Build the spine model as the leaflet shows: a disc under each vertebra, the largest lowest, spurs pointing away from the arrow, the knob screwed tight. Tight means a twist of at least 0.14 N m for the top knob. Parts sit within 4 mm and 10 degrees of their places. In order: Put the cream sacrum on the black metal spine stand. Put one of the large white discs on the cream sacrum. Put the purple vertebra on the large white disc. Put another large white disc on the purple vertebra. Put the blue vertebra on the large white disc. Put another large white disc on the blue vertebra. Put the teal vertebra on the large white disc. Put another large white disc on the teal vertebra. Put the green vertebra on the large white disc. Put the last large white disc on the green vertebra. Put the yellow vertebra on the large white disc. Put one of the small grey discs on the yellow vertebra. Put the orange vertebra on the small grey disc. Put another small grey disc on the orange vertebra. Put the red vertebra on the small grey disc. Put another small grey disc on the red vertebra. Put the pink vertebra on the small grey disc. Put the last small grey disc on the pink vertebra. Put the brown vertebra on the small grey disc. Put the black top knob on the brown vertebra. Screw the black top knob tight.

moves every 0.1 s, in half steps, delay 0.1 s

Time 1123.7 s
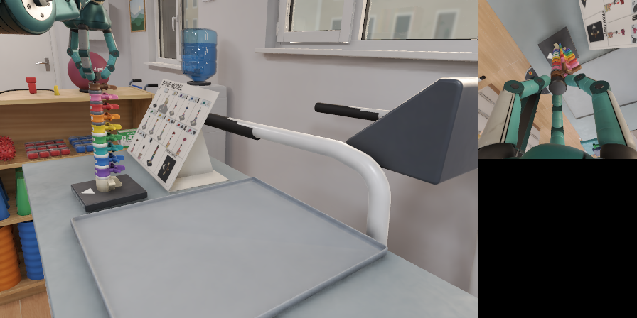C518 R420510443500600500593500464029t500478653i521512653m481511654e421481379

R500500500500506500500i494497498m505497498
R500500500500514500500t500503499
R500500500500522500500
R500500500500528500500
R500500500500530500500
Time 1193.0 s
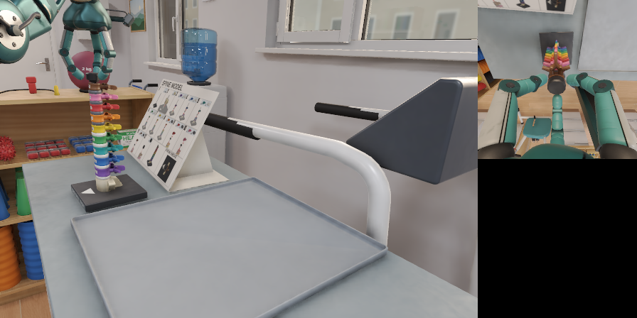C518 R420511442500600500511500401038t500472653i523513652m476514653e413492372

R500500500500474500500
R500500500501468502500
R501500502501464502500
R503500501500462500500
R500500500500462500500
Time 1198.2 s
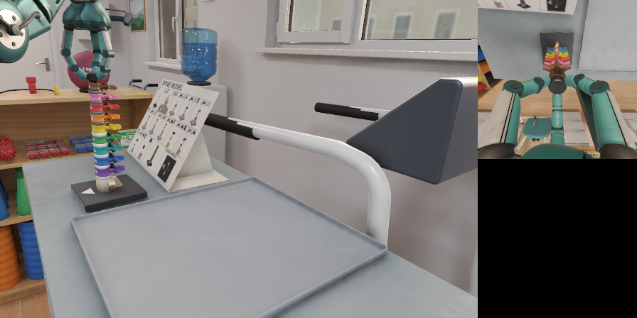C518 R420510443500600500511500401027t500478653i519511653m482511652e413492373

Rt500501500i499499500m501499500
Rt500499500i501500500m499500500
Rt500498500i501501500m499501500
Rt500498500i502501500m498501500
Rt500497500i502501500m498501500
Rt500496500i504502500m496502500
hold
R499500498i502501500
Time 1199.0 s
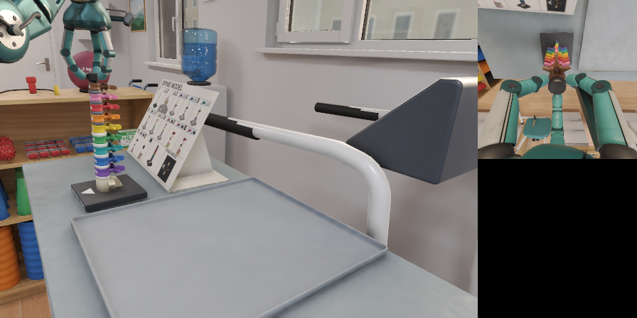C518 R420510443500600500511500401034t500474653i522513653m479512653e413492373

Rt500500499i500500499
hold
R500500500500494500500
R500500500500484500500
R503500501500474500500
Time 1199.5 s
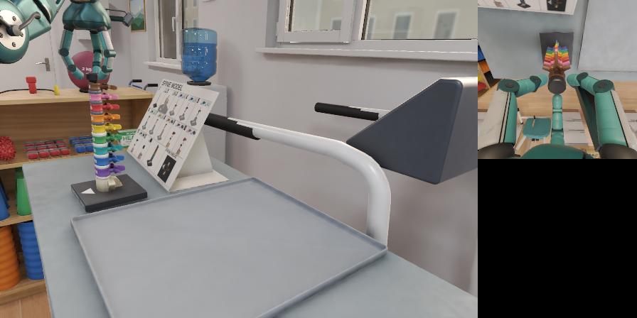C518 R420511442500600500512500401038t500472652i523514652m476514653e413492373

R503500501500466500500
R500500500501464502500
R500502500501464502500
R500502500500462500500
R500500500500462500500
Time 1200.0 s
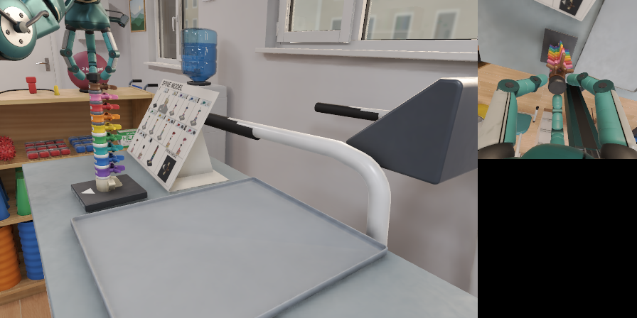C518 R420511442500600500537500407038t500472652i523514652m476514653e416491373

R502500499500464500500
R502500499500464500500
R500500500500462500500
R500500500498464501500
R500502500498464501500
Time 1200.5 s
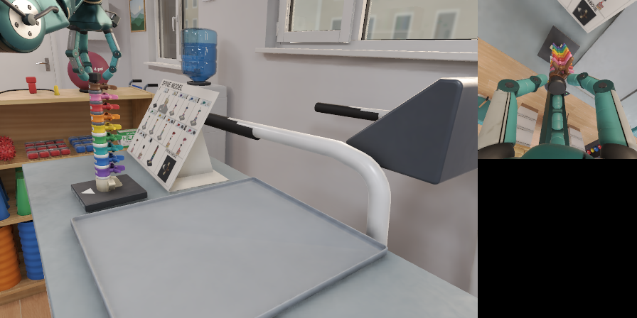C518 R420511443500600500569500428038t500472652i523514652m476514653e418488375

R500502500500464500500
R500502500501464502500
R502500499501464502500
R502500499500470500500
R500500500500478500500
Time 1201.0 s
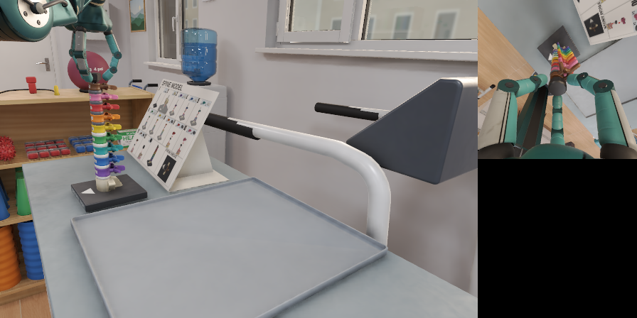C518 R420511443500600500589500454038t500472652i523514652m476514653e420484378

hold
hold
hold
Rt500504500i496498500m505497499
hold
Rt500504500i496498500m505497500
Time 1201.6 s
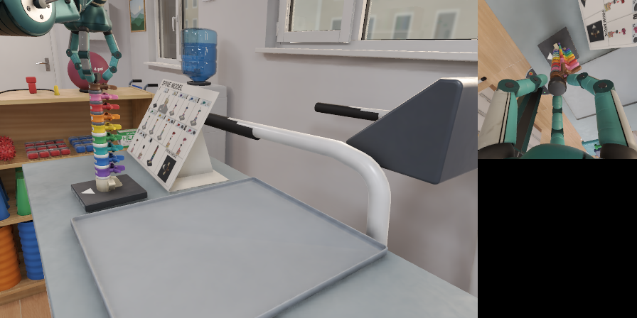C518 R420511443500600500593500463037t500473652i523513652m477513653e421482379

Rt500504500i496498500m504498500
Rt500504500i496498500m499500500
Rt500501500i499499500m502499499
Rt500503498i495497497m506496497
Ri496498498m506497498
hold
R500500500500506500500t500502499
R500500500500514500500
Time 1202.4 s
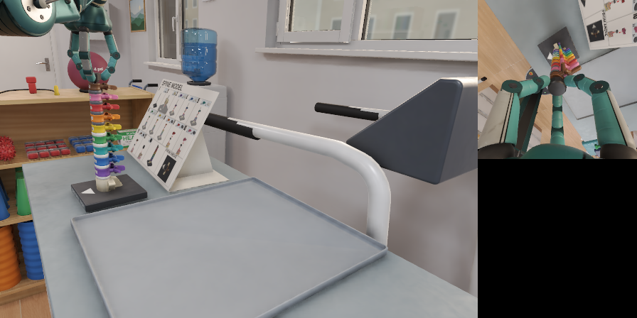C518 R420511443500600500593500463027t500477652i519511652m481511652e421482379

R500500500500522500500
R500500500500528500500
R500500500500532500500
R500500500500532500500
R500500500500530500500
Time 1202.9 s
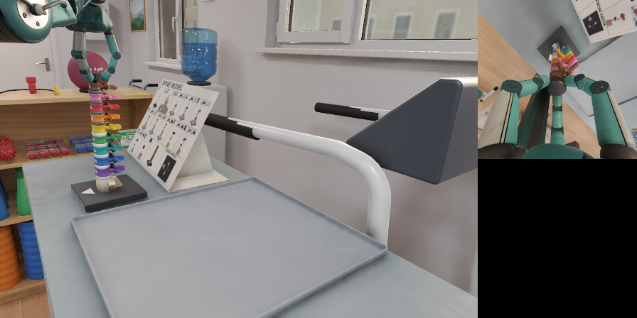C518 R420511442500600500583500445028t500477652i519511652m482511652e420485377

R500500500500530500500
R500500500500530500500t500503499i496498498
R500500500500530500500
R500500500500532500500
R500500500499532498500
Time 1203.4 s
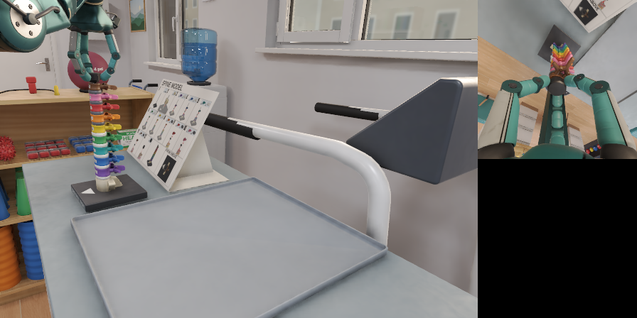C518 R420511443499600500565500424028t500477652i519511652m481511652e418488375

R500500500499530498500
R500500500500530500500m505497498
R502500499502530499500i496497498
R500500500502530499500
R500500500500530500500t500504499
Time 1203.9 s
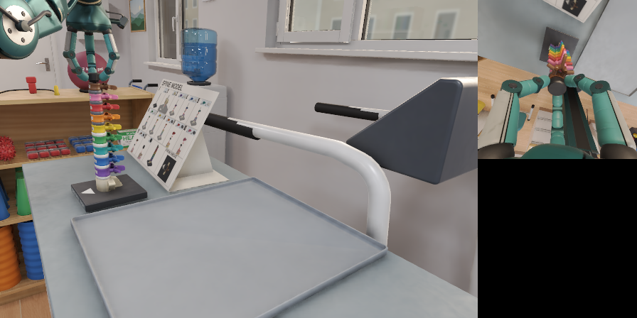C518 R420511442500600500541500409027t500477652i519511652m481511652e416491373

R500500500500532500500
R500500500500532500500
R502500499500526500500
R502500499499518498500
R500500500499510498500
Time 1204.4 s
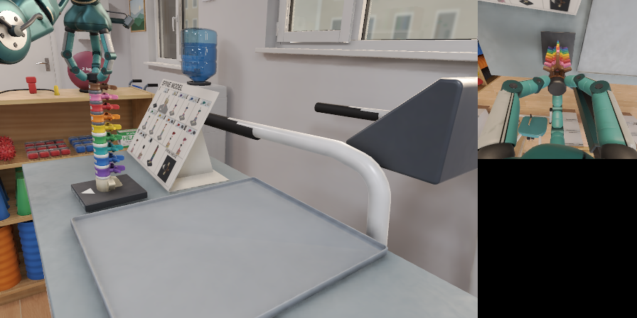C518 R420511443499600500515500401027t500477652i519511652m481511652e413492372

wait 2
Rt500502499i497498499m504497498
Rt500501500i499499500m501499500
Rt500499500i501500500m499500500
Rt500499500i501501500m499501500
R502500499t500498500i502501500m498501500
Rt500497500i502501500m498501500
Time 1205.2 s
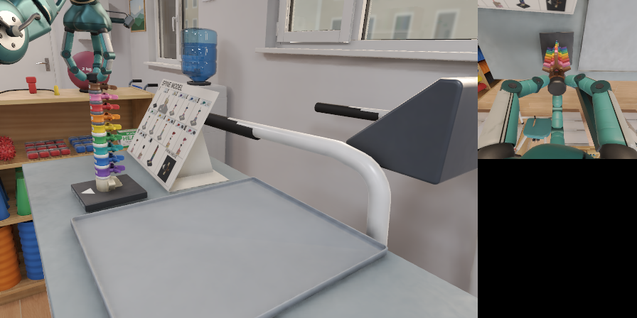C518 R420511443500600500511500401030t500476652i520512652m480511653e413492372

Ri502501500m498501500
Rt500499500m498501500
Rt500499500i502501500m498501500
R500500500500492500500m498501500
R500500500500484500500
R500500500500474500500
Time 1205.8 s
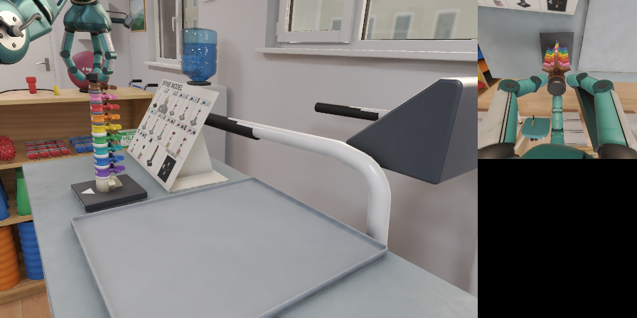C518 R420511442500600500513500401036t500473652i523513652m477513653e413492372

R500500500500466500500
R502500499500464500500
R502500499501464502500
R500500500501464502500
R500498500500462500500
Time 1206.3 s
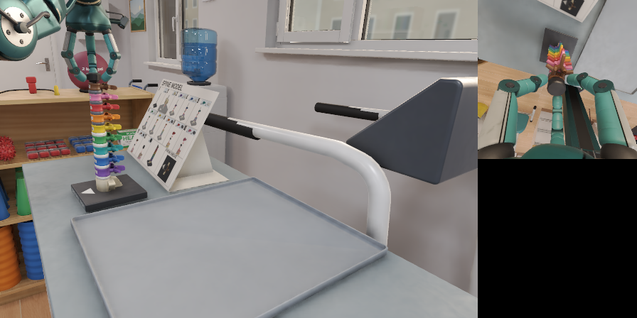C518 R420512442500600500544500410038t500473652i523513652m477514653e416491373

R500498500500462500500
R500500500500464500500
R500500500500464500500
R500500500500464500500
R500500500498464501500
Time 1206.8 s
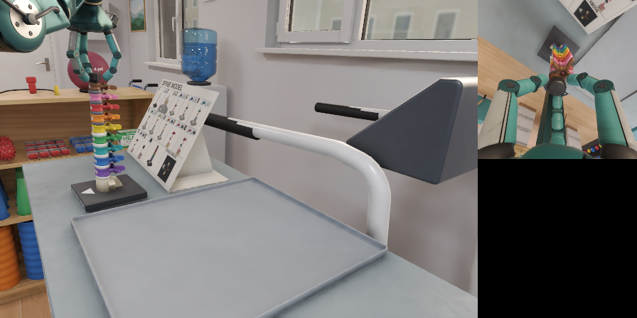C518 R420511442500600500571500430038t500473652i523513652m476514653e418488375

R500498500500462500500
R500498500500462500500
R502500499500464500500
R502500499499472503500
R500500500499480503500
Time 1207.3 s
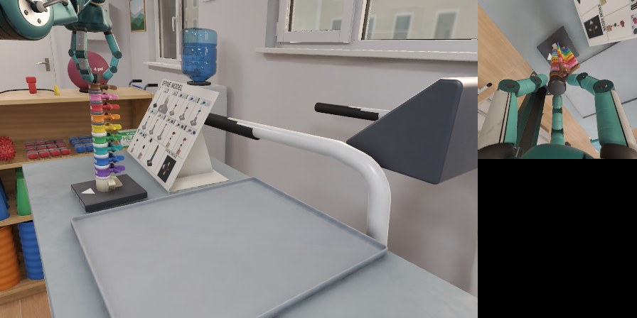C518 R420511442500600500590500457038t500473652i523513652m476514653e420484378

R500500500500488500500
hold
hold
hold
Rt500505500i496498500m505497500
hold
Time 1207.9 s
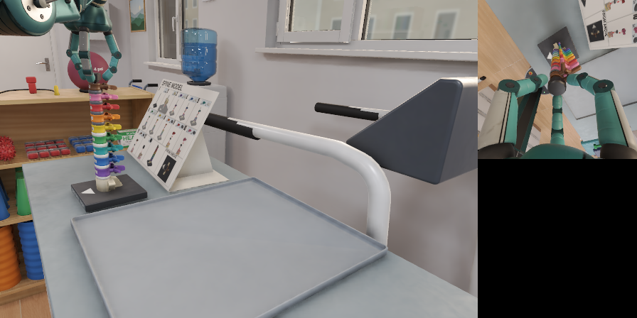C518 R420511442500600500593500464038t500473652i523513652m476514653e421482379

Rt500505500i496498500
Rt500501500i496498500m505497500
Rt500499500i496498500m505497500
Rt500503499i498499499m503498498
Rt500506498i495497498m506497497
Rt500507498i495497497
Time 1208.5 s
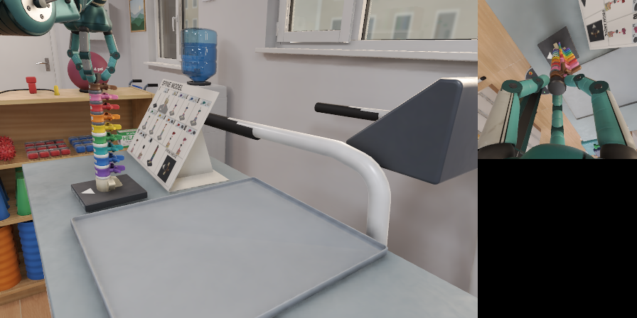C518 R420511442500600500593500464028t500476653i519511653m482510653e421482379

R500500500500502500500
R500498500500506500500t500505498
R500500500500514500500
R500500500500524500500
R500498500500530500500
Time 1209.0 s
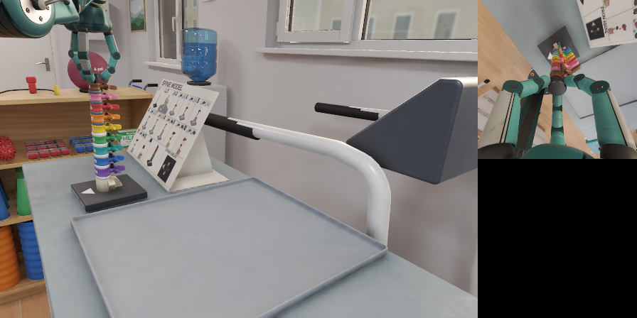C518 R420512442500600500590500457027t500478652i519511652m482510653e421483378

R500500500500530500500
R500500500500530500500
R500498500500532500500
R502500499500532500500
R502500499502530499500
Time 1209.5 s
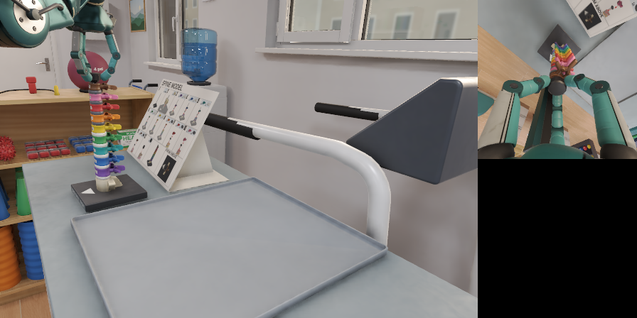C518 R420511442499600499575500433027t500478652i519511652m482510653e419486376

R500500500502530499500
R500500500500530500500
R500500500500530500500
R500500500499532498500
R500500500499532498500
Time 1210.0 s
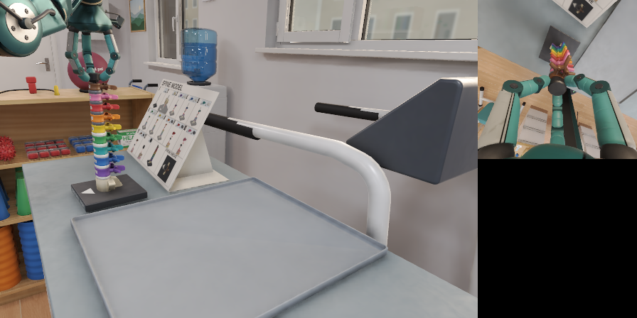C518 R420512442499600500553500416027t500478652i519511652m482510653e417489374

R502500499500530500500
R502500499500530500500
R502500499500530500500
R500500500500530500500
R500500500500530500500
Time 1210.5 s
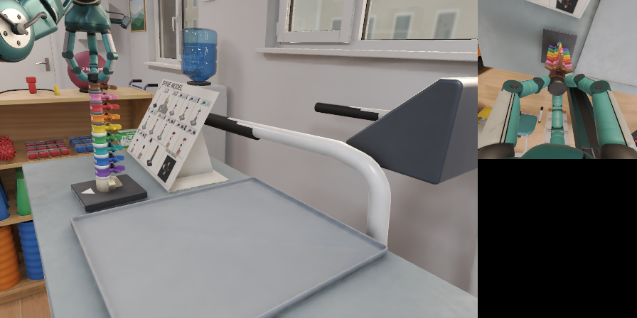C518 R420512442499600500528500404027t500477652i519511652m482510653e415491373

R502500499500526500500
R502500499499518498500
R500500500499510498500
hold
hold
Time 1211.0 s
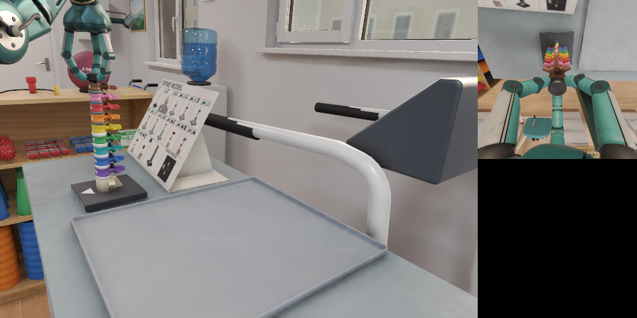C518 R420512443500600500511500401027t500478652i519511652m482511653e413492372

Rt500503499i497497499m504497498
Rt500501500i499499500m501499500
Rt500499500i501500500m499500500
R502500499t500499500i501501500m499501500
R502500499t500498500i502501500m498501500
Rt500498500i502501500m498501500
Rt500497500i503501500m497502500
hold
Rm497502500
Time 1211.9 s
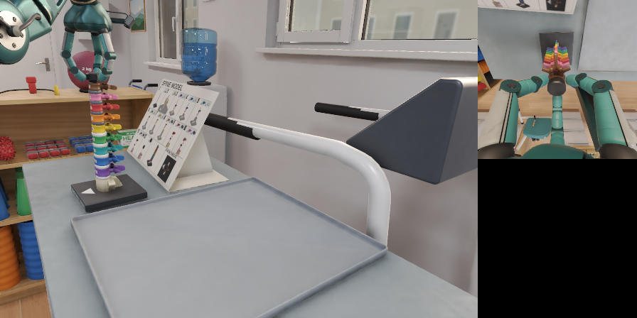C518 R420512442500600500511500401034t500474653i522513652m479512653e413492372

hold
hold
R500500500500494500500m500500499
R500500500500484500500
R500498500500474500500i501500500
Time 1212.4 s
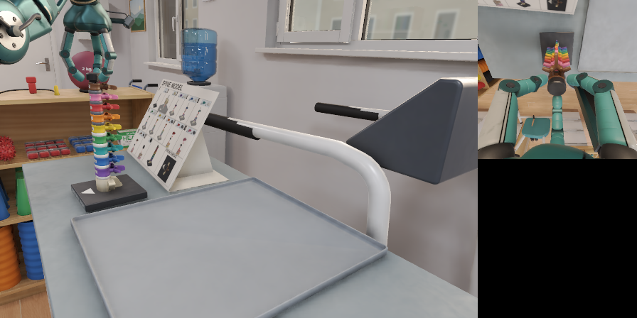C518 R420512442500600500514500401037t500473653i523513652m476514653e413492372

R500498500500466500500
R500500500500464500500
R503500501501464502500
R501500502501462502500
R500500500500462500500
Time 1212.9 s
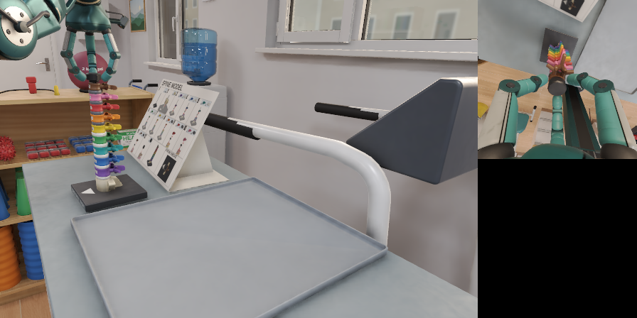C518 R420511443500600500543500410038t500473653i524514652m477514652e416491373

R500500500500464500500
R500500500500464500500
R500500500500464500500
R499500498500464500500
R501500497500462500500
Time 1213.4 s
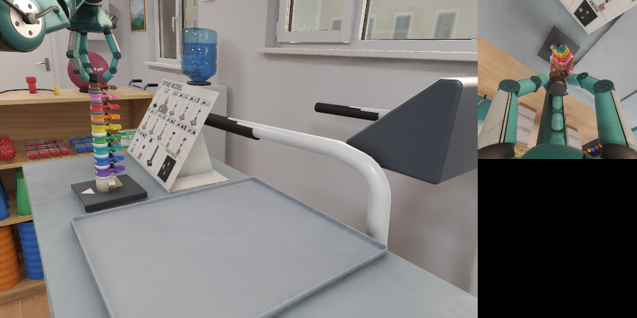C518 R420512443500600500571500430038t500473653i524514652m477514652e418488375

R502498499501462502500
R501498502501464502500
R500500500498466501500
R500500500498470501500
R500500500500478500500
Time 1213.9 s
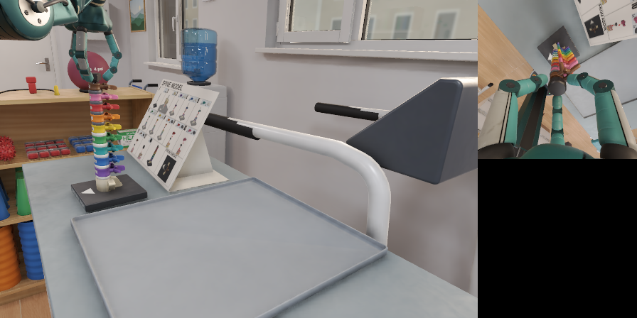C518 R420511443500600500590500457038t500473653i524514652m477514652e420484378

hold
R499500498500496500500
R499500498
hold
Rt500504500i498499500m502499500
Rt500506500i496498500m504498500
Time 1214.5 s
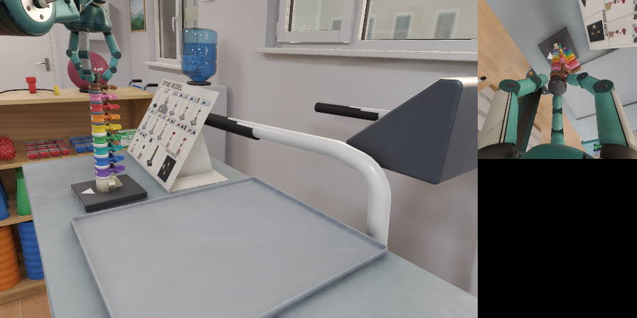C518 R420511442500600500593500464038t500473653i524514652m477514652e421482379

hold
Rt500506500i496498500m504498500
Rt500500499i496498500m504498500
Ri499500500m504498500
Rt500505498i497498498m502499499
Rt500508498i494497497m504497498
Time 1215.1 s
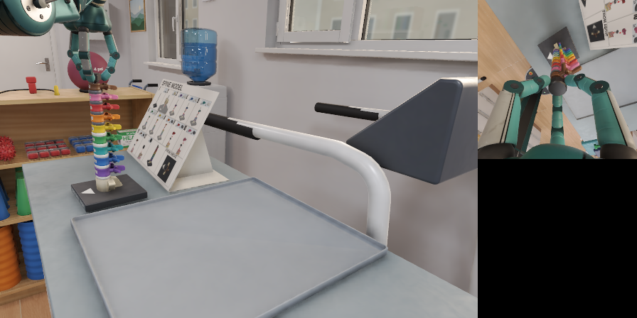C518 R420511443500600500593500464029t500477653i520512653m481511653e421482379

R500500500500502500500t500507498i496497498m503498498
R500500500500504500500t500505498
R502500499500510500500
R502500499500518500500
R502500499500526500500
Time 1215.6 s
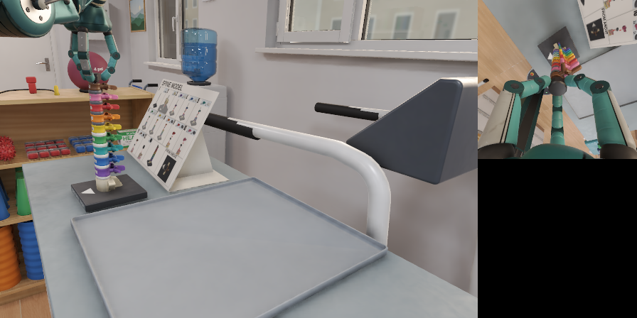C518 R420512443500600500591500459027t500478653i520511652m481511652e421483378

R502500499500530500500
R500500500500532500500
R500500500500532500500
R502500499500530500500
R502500499500530500500
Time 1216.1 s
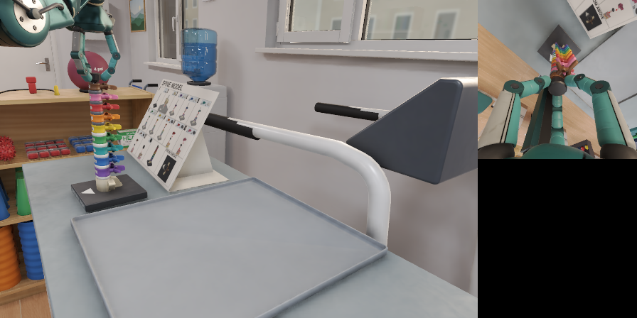C518 R420512443500600500578500438027t500479652i520511652m481511652e419486376

R502500499499530498500
R502500499499530498500t500505499i496497498m504497498
R502500499502532499500i496497498m504497498
R502500499502532499500i496497498m504497498
R502500499500530500500i497497499m503497499
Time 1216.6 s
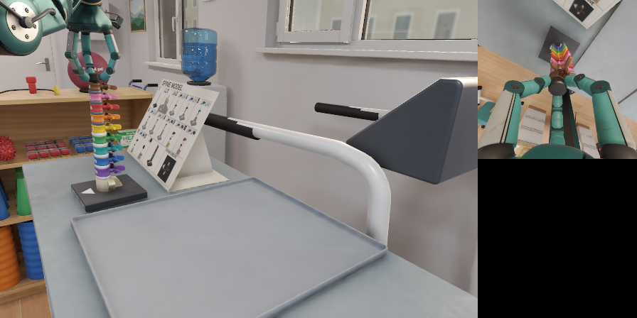C518 R420512443500600500558500418027t500479653i519511652m481511652e417489374

R502500499500530500500
R502500499500530500500
R502500499500530500500
R501500497500530500500
R501500497499532498500
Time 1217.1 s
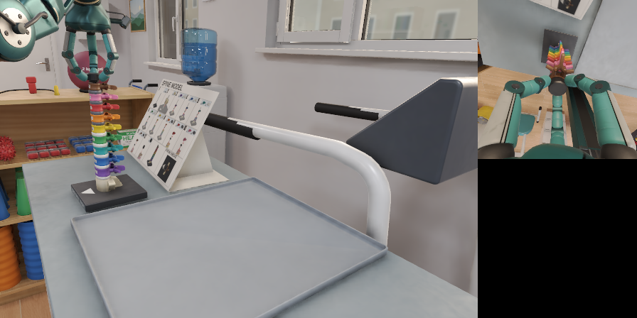C518 R420511443499600500530500405027t500479653i519511652m481511652e415491373

R502500499499530498500
R502500499500522500500i496496498m504497498
R501500497500514500500i497497498m504497498
hold
hold
